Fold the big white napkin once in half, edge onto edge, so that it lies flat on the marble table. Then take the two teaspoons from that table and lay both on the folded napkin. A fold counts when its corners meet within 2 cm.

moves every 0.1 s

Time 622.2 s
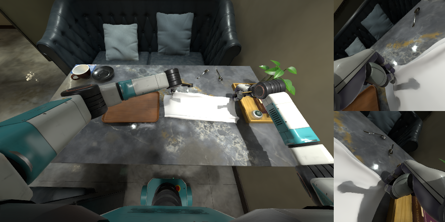C558 R605630351500600500512500599000t517544620i524556621m506551621r492529564l483530557e609586245 L514630364500600500499500400000t516455620i524445621m506450622r492471564l482469557e441570299

hold
hold
hold
hold
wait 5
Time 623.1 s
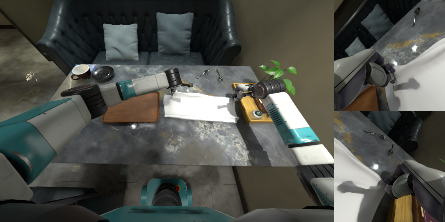C558 R605630351500600500512500599000t517544620i523556621m506551621r492529564l483530557e609586245 L514630364500600500499500400000t516455620i524445621m506450622r492471564l482469557e441570299

hold
hold
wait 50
R499494498499500500500 L499494497
R498488495498499500500 L498487494498501501500
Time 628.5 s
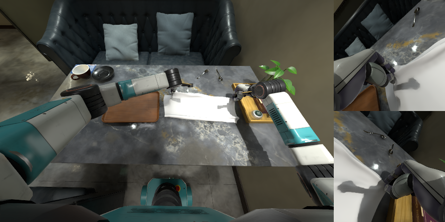C558 R604630351500600500512500599000t517544620i523555621m506551621r492529564l483530557e610586245 L514629364500600500499500400000t516455620i524445621m506450622r492471564l482469557e440570299

R498480493497499500500 L497478491497501501500
R498475490496499500500 L497473487496501500500e488488505
R496470487496498501500 L496468483496502500500e486486505
R495467484496498501500 L494465480496502500500e485487504
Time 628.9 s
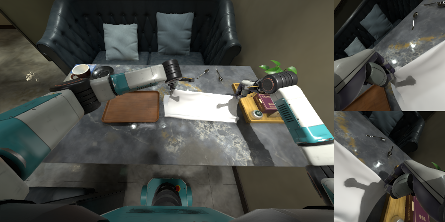C558 R603619346500600495510505599000t517544620i523555621m506551621r492529564l483530557e614582244 L512618358499600495497495400000t516455620i524445621m506450622r492471564l482469557e435565301

R495467482496499500500 L494464476496501500500e486487503
R495468481496499500500 L494465475496501501500
R495468480496498501500 L495466473495502501500
R495470478496498501500 L495468471495502501500
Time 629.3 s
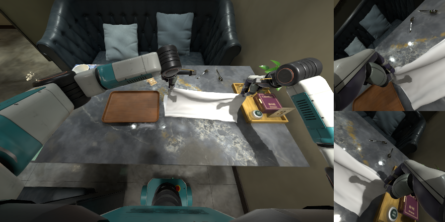C558 R601605338500599489508511599000t517544620i523555621m506551621r492529564l483530557e619577242 L510603347499599489494489401000t516455620i524445621m506450622r492471564l482469557e430560302

R494473475495498500500 L494471469496501501500
R494477472495499500500 L494475466496501500500
R495485468496499501500 L495483462495502500500
R496493464496498501500 L495492460495502501500e493500497
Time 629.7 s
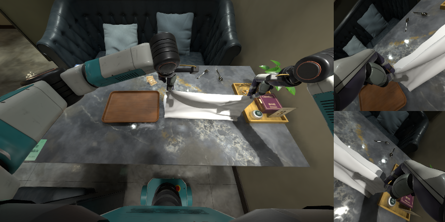C558 R599595325500599483506517598000t517544620i523555621m506551621r492529564l483530557e624572236 L507592332498599484492484402000t516455620i524445621m506450622r492471564l482469557e426558301

R496502463495498500500 L496503459495501501500e495504496
R497509465495499500500 L497511459496501501500
R498513471496499501500 L498515466496501500500
R498512477496498501500 L498515474496501500500
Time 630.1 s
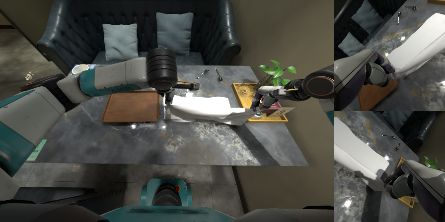C558 R597598310499597478503522597000t517544620i523555621m506551621r492529564l483530557e625572224 L506596316497598478491478403000t516455620i524445621m506450622r492471564l482469557e424562299

R498509483496498500500 L499511481496501501500
R499506489497499500500 L500507487497501501500
R500504495 L500504493498501500500
R500501498499500500500
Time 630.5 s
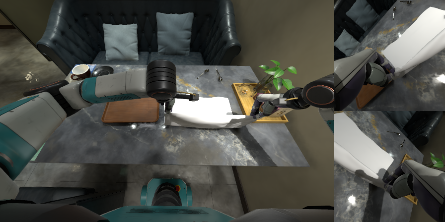C558 R597601305499597474501526596000t517544620i523555621m506551621r492529564l483530557e624572220 L505599309496597474489474404000t516455620i524445621m506450622r492471564l482469557e423565297

R500499499
hold
hold
hold
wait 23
